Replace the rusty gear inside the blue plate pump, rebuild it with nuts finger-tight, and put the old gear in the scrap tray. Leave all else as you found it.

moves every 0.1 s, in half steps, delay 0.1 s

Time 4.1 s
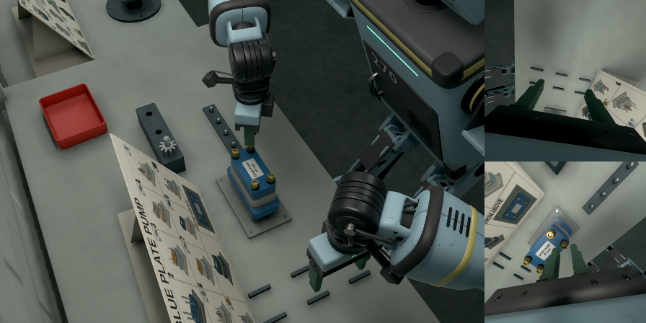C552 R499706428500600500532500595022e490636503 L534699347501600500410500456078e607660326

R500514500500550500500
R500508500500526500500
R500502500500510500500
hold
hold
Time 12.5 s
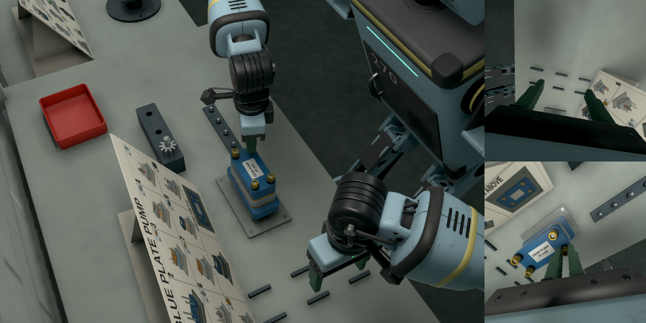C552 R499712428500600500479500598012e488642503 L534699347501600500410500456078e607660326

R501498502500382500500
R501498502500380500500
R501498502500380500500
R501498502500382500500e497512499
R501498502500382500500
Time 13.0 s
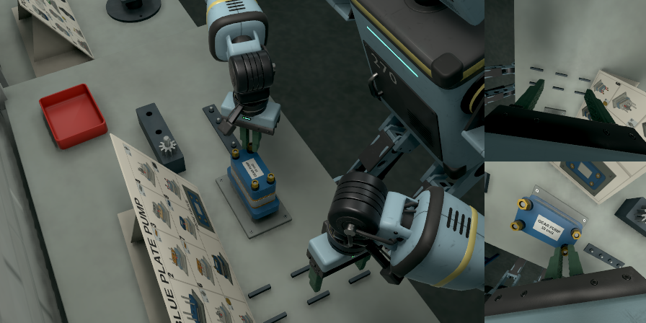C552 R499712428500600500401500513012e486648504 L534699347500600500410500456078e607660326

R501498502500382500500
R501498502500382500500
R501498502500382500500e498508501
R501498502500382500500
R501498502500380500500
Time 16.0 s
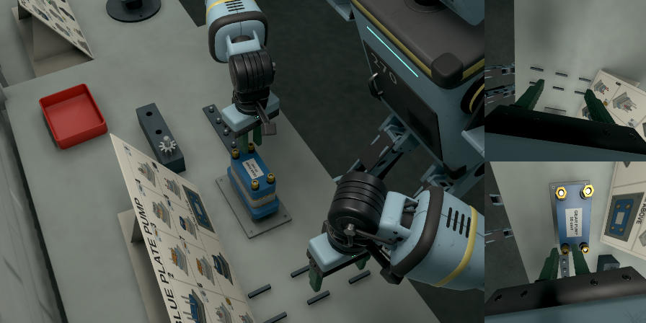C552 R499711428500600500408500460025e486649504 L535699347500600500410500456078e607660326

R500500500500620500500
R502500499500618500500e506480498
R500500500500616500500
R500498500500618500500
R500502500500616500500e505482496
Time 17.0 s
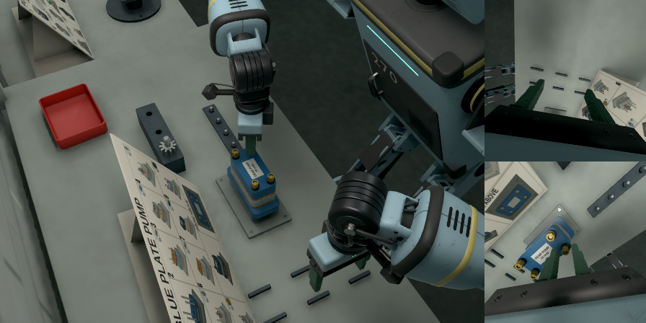C552 R499711428500600500527500596025e489638503 L534699347501600500410500456078e607660326

R500498500500590500475
R500500500502558499500
R500500500
R501500502500504500500
hold
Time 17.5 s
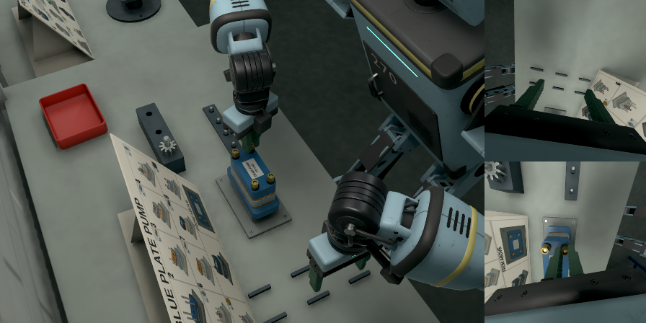C552 R499711428500600500574500567012e490636502 L534699347500600500410500456078e607660326

hold
R501500502500448500500
R501500502500398500500
R501498502500382500500e491522504
R501498502500380500500
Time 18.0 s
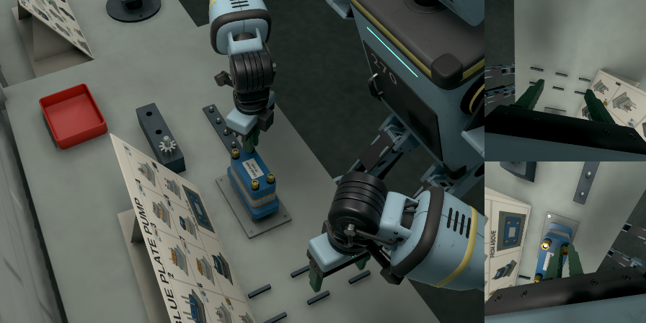C552 R499711428500600500535500594012e489639503 L534699347500600500410500456078e607660326

R501498502500380500500
R501498502500382500500e494518500
R501498502500382500500
R501500502500378500500
R501500502500380500500
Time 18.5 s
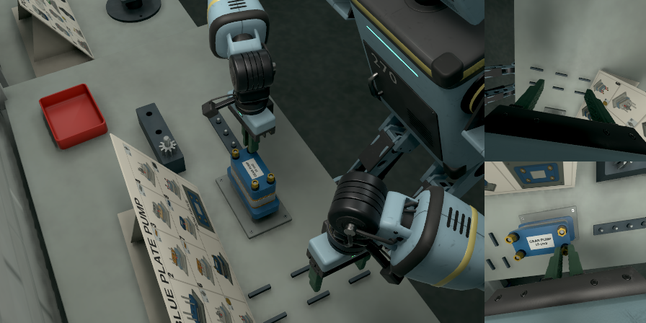C552 R499711428500600500431500573012e487645504 L534699347500600500410500456078e607660326

R501500502500380500500e496512502
R501500502500380500500
R501500502500380500500
R501500502500378500500
R501500502500380500500e497514499
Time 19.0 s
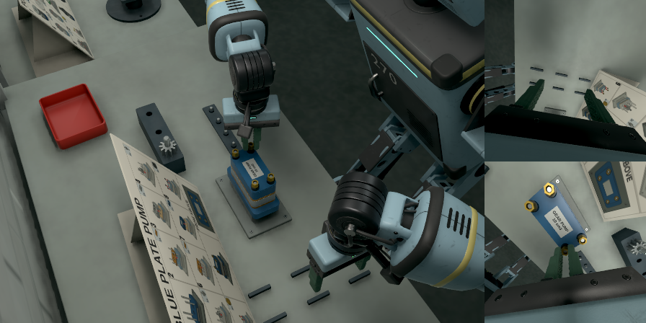C552 R499711428500600500405500469012e486650504 L534699347500600500410500456078e607660326

R499500503500382500500
R499500503500380500500
R501500502501380502500e498510501
R501500502501382502500
R501500502500382500500
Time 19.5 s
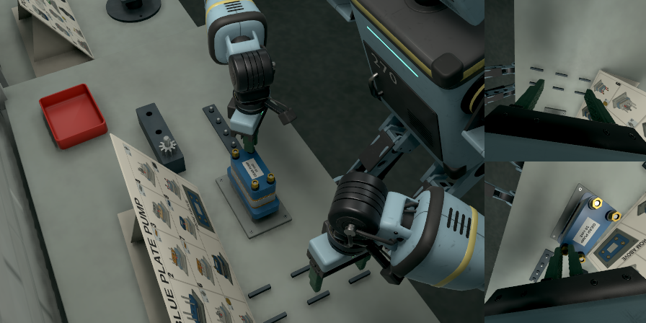C552 R499711428500600499487499401012e485653504 L534699347500600500410500456078e607660326

R501500502502382499500
R501500502502384499500e499506498
R500500500500388500500
R500500500500402500500
R501500502500418500514
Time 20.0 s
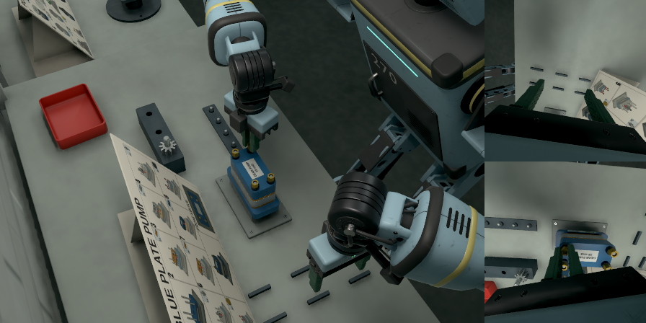C552 R499711428500600500582500442012e485656504 L534699347500600500410500456078e607660326

R501500502500450500513
R500500500500482500500
hold
hold
hold
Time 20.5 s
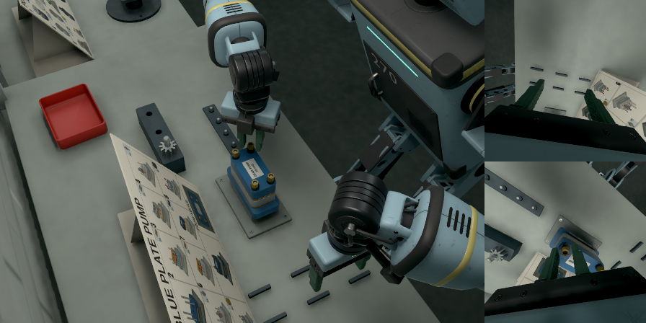C552 R499711428500600500595500470025e484657504 L534699347500600500410500456078e607660326

R500500500500550500500
R500500500500600500500e502488499
R500500500500614500500
R500500500500612500500
R502500499500612500500e502488499
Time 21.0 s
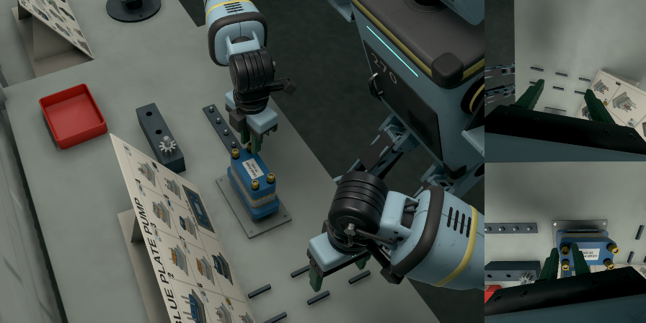C552 R499711428500600500545500411025e485655504 L535699347500600500410500456078e607660326

R500498500500614500500
R500500500500614500500
R500500500500616500500e503486501
R500500500500618500500
R500500500500618500500
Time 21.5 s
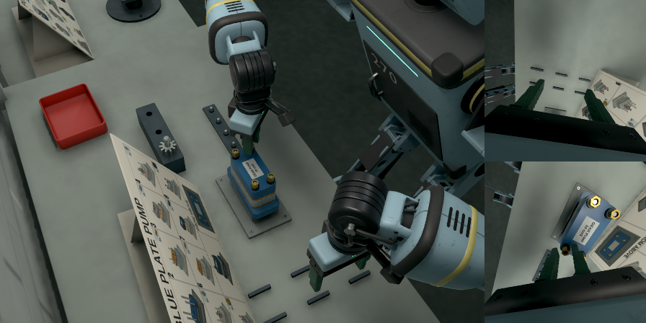C552 R499711428500600500441500419025e485651504 L534698347500600500410500456078e607660326

R500502500500618500500e503486501
R500498500500620500500
R500498500500620500500
R500500500498616501500
R500500500500618500500e504480500
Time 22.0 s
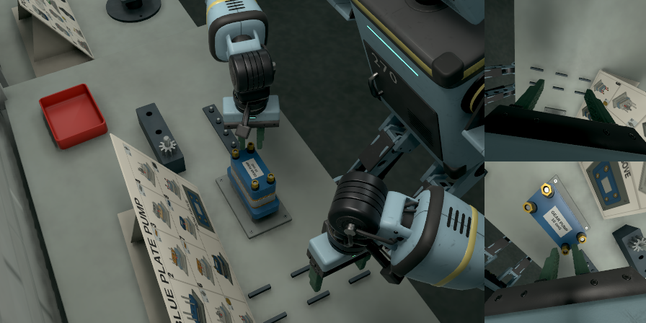C552 R499711428500600500402500518025e486648504 L535699347500600500410500456078e607660326

R499500503500620500500
R500500500500620500500
R500500500500618500500
R500502500500616500500e507478497
R499500498500618500500
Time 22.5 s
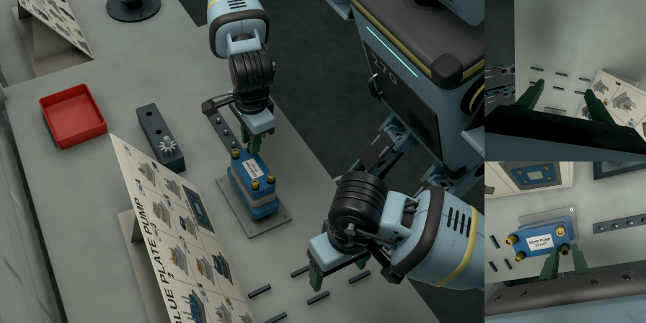C552 R499711429500600500473500596025e488642504 L534699347501600500410500456078e607660326

R500498500500620500500
R501502502500618500500
R500498500500604500500e509478496
R500498500500586500475
R500500500500554500500
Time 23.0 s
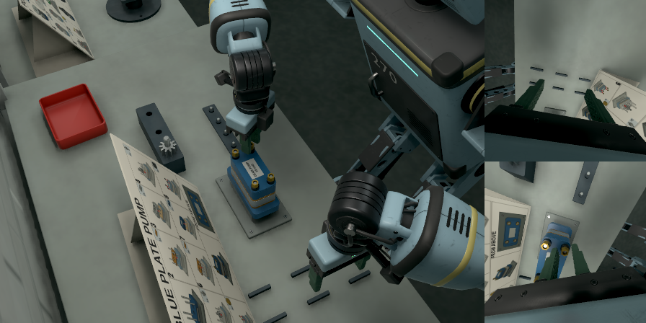C552 R499711428500600500568500574017e490637503 L535699347501600500410500456078e607660326

R500500500500520500500
hold
hold
hold
R501500502502450499500
R503500501502400499500
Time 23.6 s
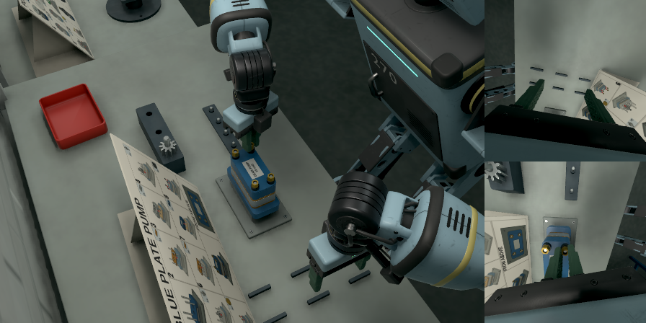C552 R499711428500600500571500571012e490637503 L534699347500600500410500456078e607660326

R503500501500382500500e491522504
R503500501500380500500
R501500502502380499500
R501498502502382499500e493518505
R501500502500380500500
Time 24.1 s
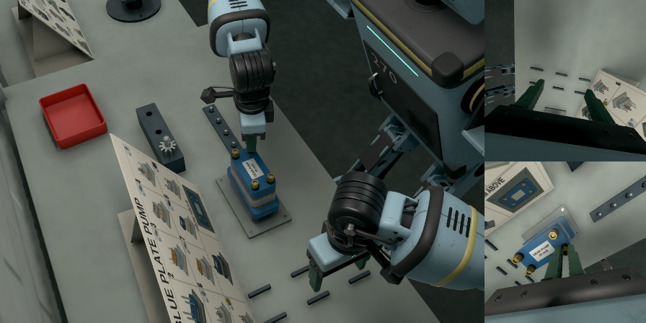C552 R499711428500600500480500598012e488642503 L534699347501600500410500456078e607660326

R501500502500378500500
R501498502502380499500
R501498502502382499500e496514502
R501498502500380500500
R501500502500382500500
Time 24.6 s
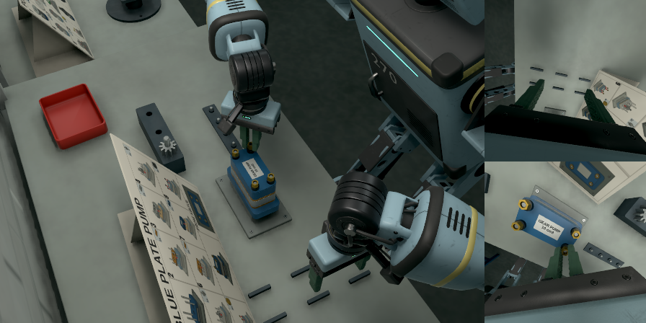C552 R499711428500600500401500513012e486648504 L534698347500600500410500456078e607660326

R501500502500380500500e496514502
R501500502500382500500
R501500502500382500500
R501498502500382500500e498508501
R501500502500382500500
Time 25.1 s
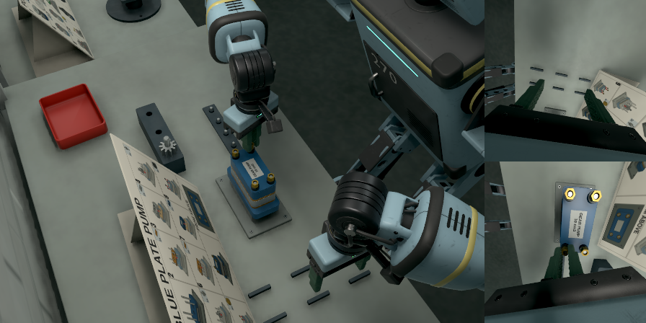C552 R499711428500600499445499416012e485652504 L534699347500600500410500456078e607660326

R501500502500386500500
R501500502500388500500
R501500502500388500500
R500498500500388500500e500502500
R500498500500390500500
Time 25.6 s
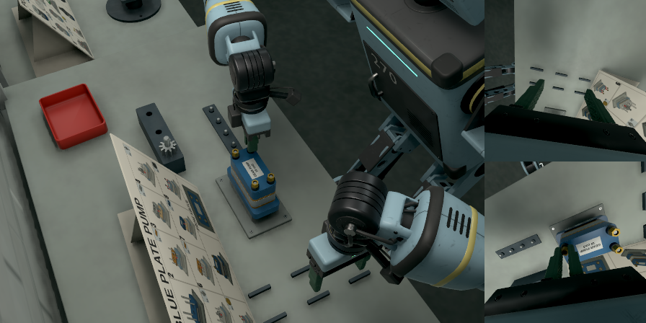C552 R499711428500600499548499412012e485655504 L534699347500600500410500456078e607660326

R500498500501398502500
R500500500500410500515
R500500500500442500513
R500500500500478500500
hold
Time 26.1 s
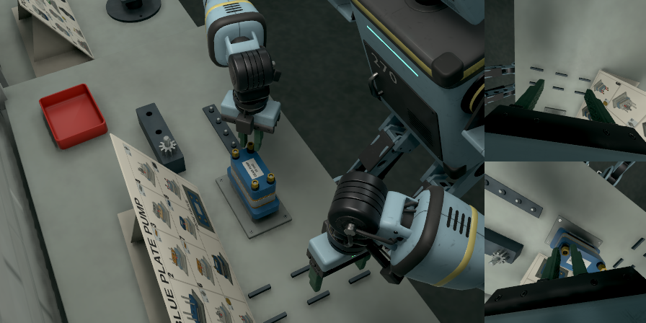C552 R499711428500600500595500469025e484656504 L534699347500600500410500456078e607660326

R500500500500500500500
hold
hold
R500500500500548500500
R500500500500596500500
R500500500500612500500e502486499
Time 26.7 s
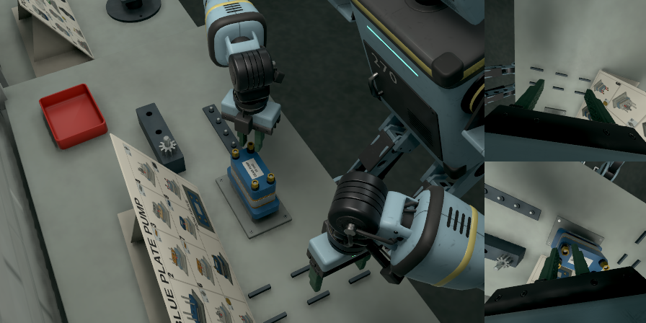C552 R499711428500600500579500438025e485656504 L534699347500600500410500456078e607660326

R500500500500612500500
R500498500500614500500
R500500500500616500500
R500500500500618500500e503484501
R500500500500618500500
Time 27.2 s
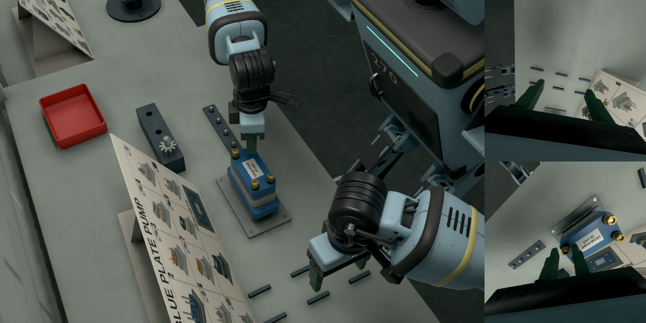C552 R499711428500600500482500402025e485652504 L534699347500600500410500456078e607660326

R500500500500618500500
R500502500500618500500
R500500500500618500500e503486501
R501500502500618500500
R501500502500618500500
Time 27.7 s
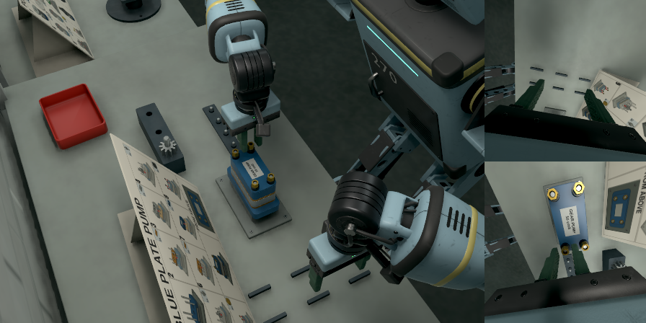C552 R499711428500600500404500474025e486649504 L534698347500600500410500456078e607660326

R500502500500618500500e503482503
R499500498500618500500
R500500500500616500500
R500500500500618500500
R501500502500620500500e506478498
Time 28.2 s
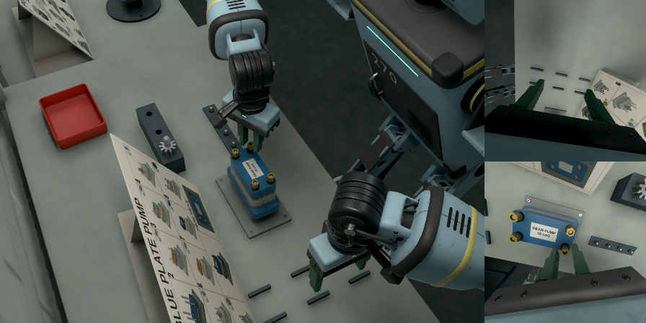C552 R499711429500600500426500567025e487646504 L535699347500600500410500456078e607660326

R500500500500618500500
R500498500500618500500
R502500499500618500500
R502500499500616500500e511472495
R500500500500606500500
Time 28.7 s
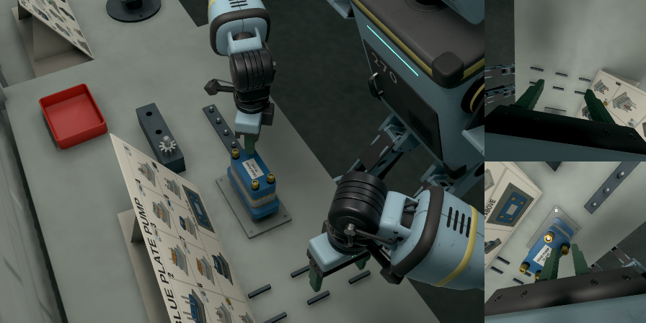C552 R499711428500600500539500592025e489639503 L534699347501600500410500456078e607660326

R500498500500588500475
R500498500500554500500
R500502500502520499500
hold
hold
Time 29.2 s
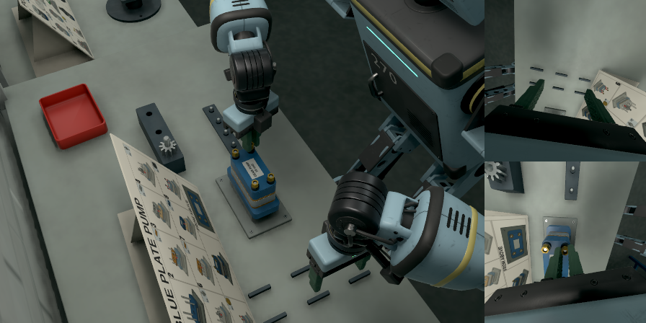C552 R499711428500600500574500567012e490636502 L534699347500600500410500456078e607660326

hold
R501502502500450500500
R501502502500402500500
R501502502500386500500
R501502502500386500500
R501502502502386499500e493520503
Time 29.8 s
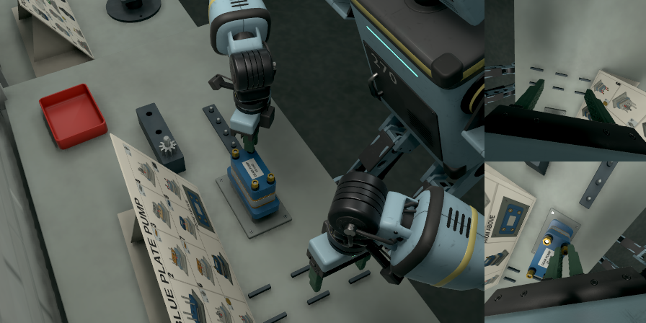C552 R499711428500600500516500599012e488641503 L534699347500600500410500456078e607660326

R501502502502384499500
R501502502500384500500
R501502502500386500500e494518502
R501502502500386500500
R500502500500384500500
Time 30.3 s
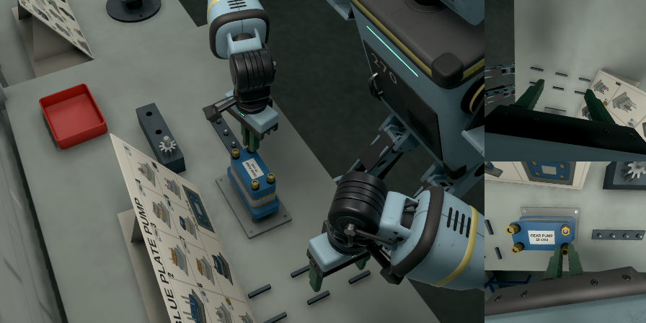C552 R499710428499600500420500560012e486646504 L534699347500600500410500456078e607660326

R500502500500386500500e496514502
R501502502500386500500
R501502502502386499500
R501502502502384499500
R501502502500384500500
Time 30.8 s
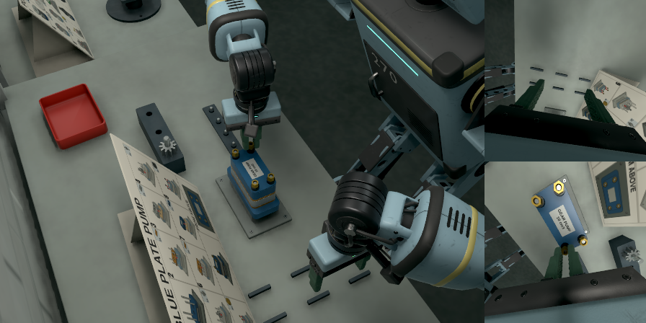C552 R499710428500600500409500458012e485650504 L534699347501600500410500456078e607660326

R501502502500384500500e497510503
R503502501502386499500
R503502501502388499500
R503502501500386500500
R503502501500386500500e498510501
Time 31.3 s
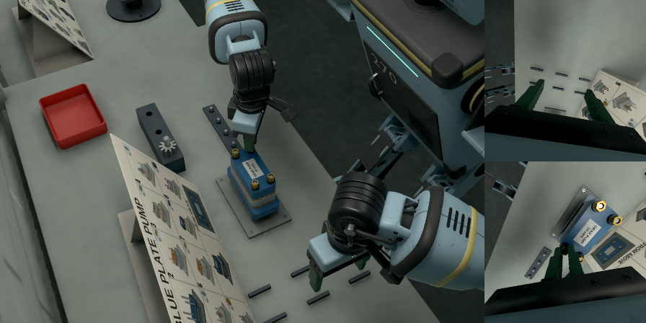C552 R499710428500600500495500400012e485654504 L534699347500600500410500456078e607660326

R503502501502384499500
R503502501502388499500
R501502502502402499500
R501502502500420500500e500502500
R501502502500452500500
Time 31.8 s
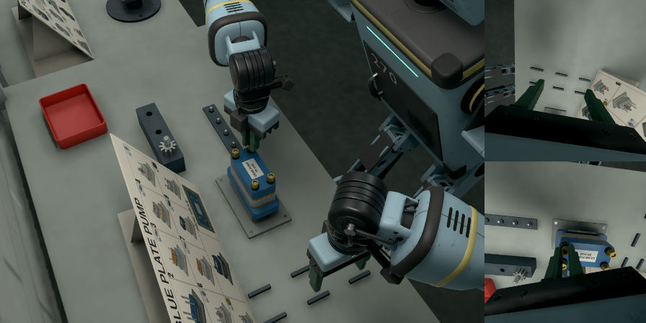C552 R499710428500600500581500442012e485656504 L534699347500600500410500456078e607660326

hold
R501502502502498499500
hold
hold
R501494502
R499484503500504500500
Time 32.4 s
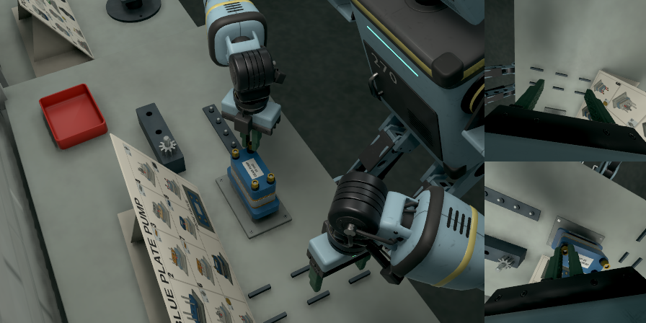C552 R499710428500600500589500454012e485655504 L534699347500600500410500456078e607660326

R496472510500518500500
R491470521500538500500
R485486537500566500500
R480506550500588500500
R478522557500598500500e492500560
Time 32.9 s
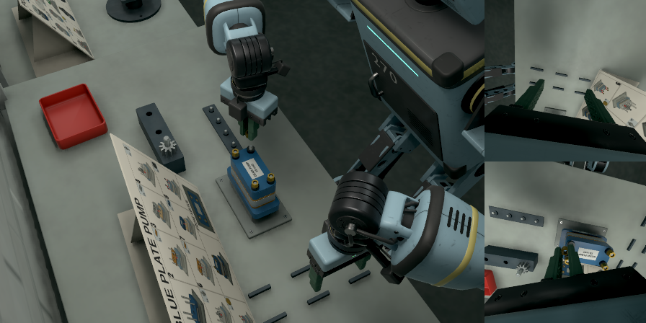C552 R497706434500600500565500424012e484653512 L535699347500600500410500456078e607660326

R482528555499600498500e495500556
R482534551499600498500
R481540547500600500500
R483546542502600499500
R485548537502602499500
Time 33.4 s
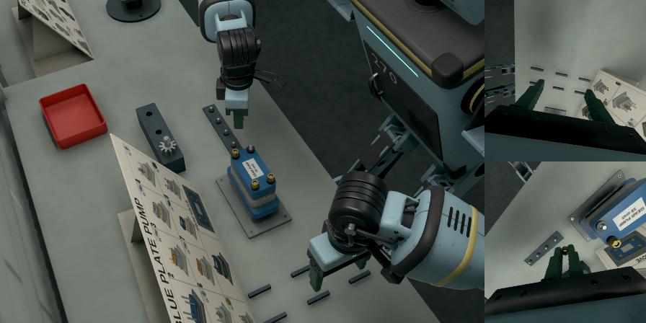C552 R491715448500600500477500403012e483656526 L535699347500600500410500456078e607660326

R488552529500600500500e500516526
R490556524500602500500
R493556518501602502500
R496558512501600502500
R499550507500600500500
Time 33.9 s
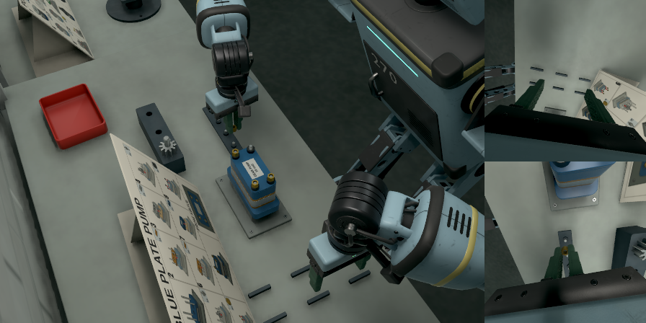C552 R489730455500600501407500464012e483662531 L535699347500600500410500456078e607660326

R499538503498594501500e500516500
R500524500498572501500
R500514500500546500500
R500506500500522500500
R500502500500508500500
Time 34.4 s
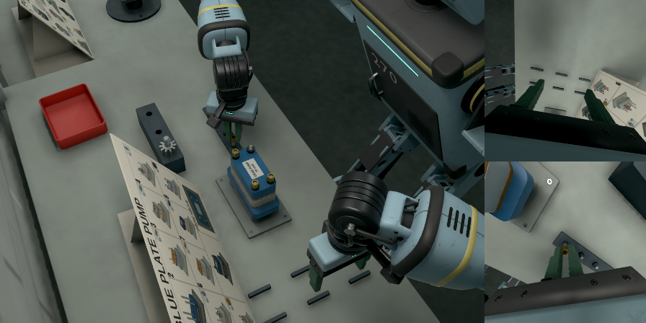C552 R488738456500600500404500529012e483666531 L535699347500600500410500456078e607660326

hold
hold
R499504498
R501508497
R502514499
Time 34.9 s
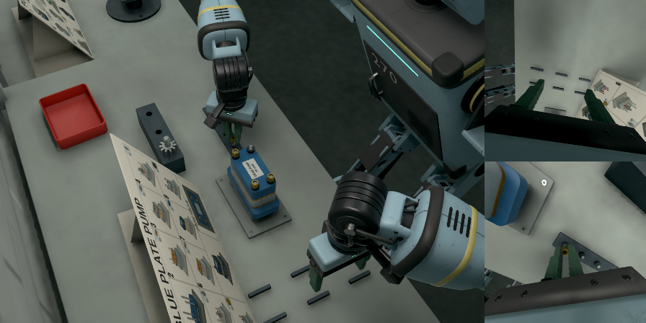C552 R488738456500600500405500530012e482666531 L534699347500600500410500456078e607660326

R501518502
R500514500
R500506500
R500502500
hold
